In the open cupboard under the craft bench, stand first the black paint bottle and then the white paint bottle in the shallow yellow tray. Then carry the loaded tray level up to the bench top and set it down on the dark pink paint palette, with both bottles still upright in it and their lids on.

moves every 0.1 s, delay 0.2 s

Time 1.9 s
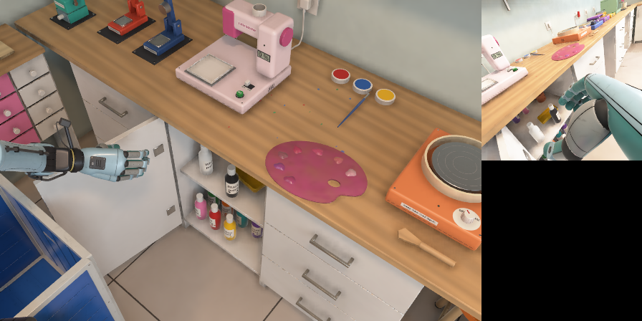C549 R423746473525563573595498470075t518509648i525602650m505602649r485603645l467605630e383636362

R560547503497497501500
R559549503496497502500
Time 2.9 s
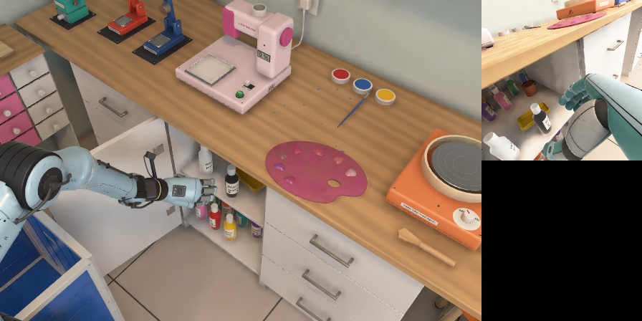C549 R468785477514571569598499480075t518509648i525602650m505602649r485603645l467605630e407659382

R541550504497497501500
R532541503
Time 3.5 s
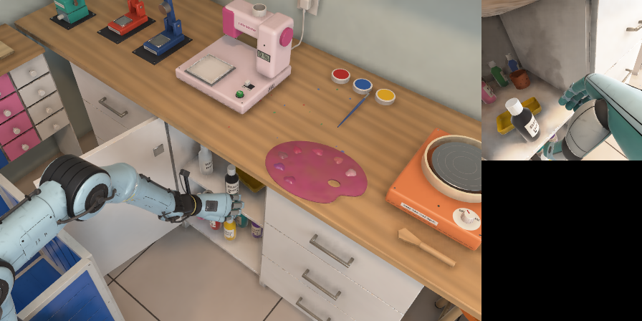C549 R487808479510574566599500485075t518509648i525602650m505602649r485603645l467605630e421678390

hold
hold
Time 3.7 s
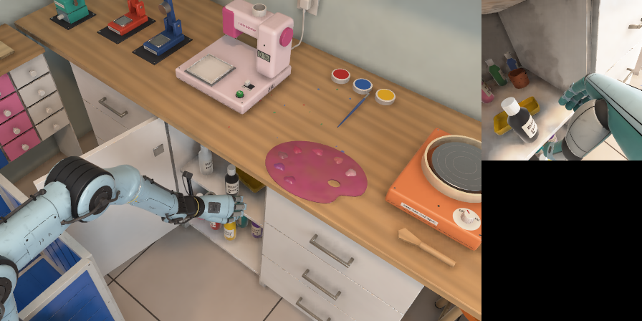C549 R488810479509574566599500486075t518509648i525602650m505602649r485603645l467605630e422679390

R501503506504500499500
R502507512509500498500
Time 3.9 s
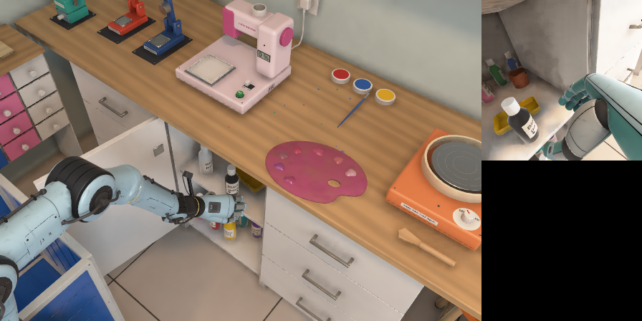C549 R488810479509574566599500486075t518509648i525602650m505602649r485603645l467605630e422679390

R503512518514500498500
R504515523518500497500
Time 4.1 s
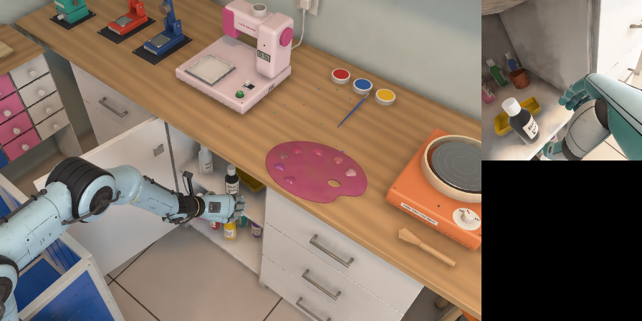C549 R489810480510573568599500486075t518509648i525602650m505602649r485603645l467605630e422680390

R505516526520500497500
R504517527521500497500e505546513
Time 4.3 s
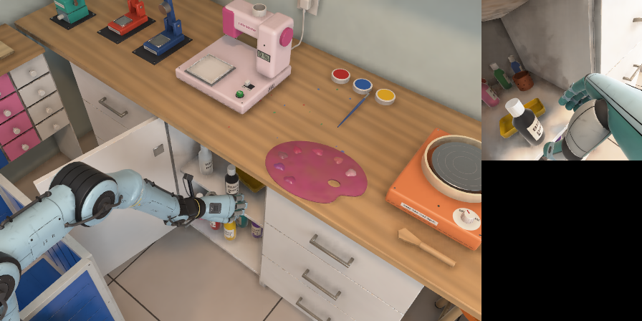C549 R489812484510568573599500486075t518509648i525602650m505602649r485603645l467605630e422684391

R504515528521500497500e508543519
R504514529520500497500
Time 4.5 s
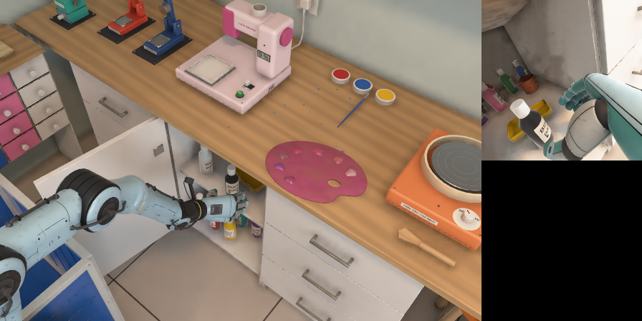C549 R490814488511560580599500486075t518509648i525602650m505602649r485603645l467605630e423691392

R504512531519500497500
R504512531517500497500
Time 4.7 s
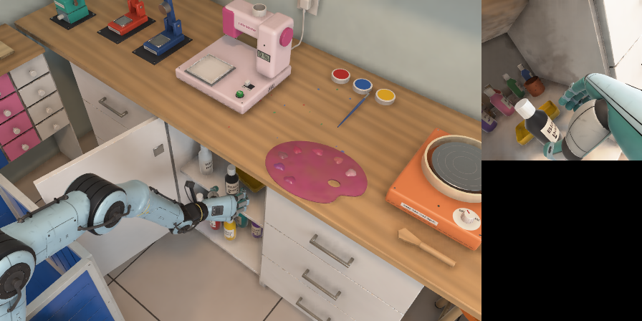C549 R491816493512550586599500486075t518509648i525602650m505602649r485603645l467605630e424698394

R504509528514501498500
R503507523512501498500
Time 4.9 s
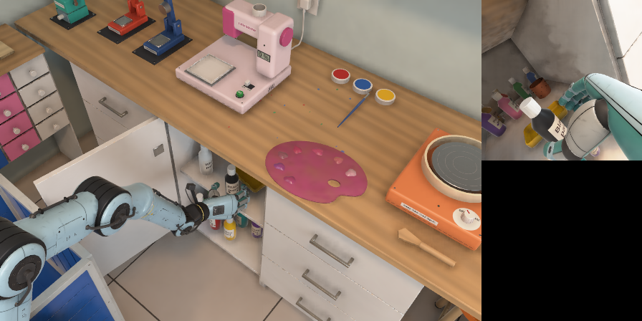C549 R491817498513541590599500486075t518509648i525602650m505602649r485603645l467605630e425704397

R502504515
hold
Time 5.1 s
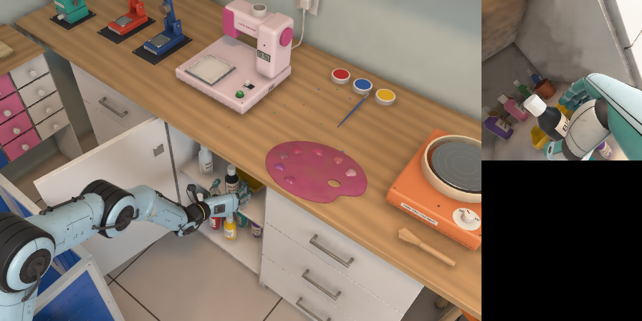C549 R492819503513534593599500486075t518509648i525602650m505602649r485603645l467605630e426711400

hold
hold
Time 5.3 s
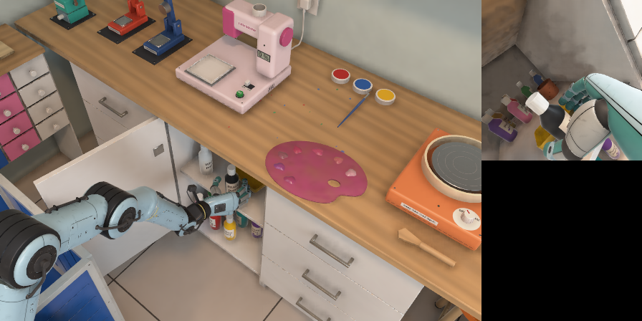C549 R492819505514530594599500485075t518509648i525602650m505602649r485603645l467605630e426715402

R500500500
hold
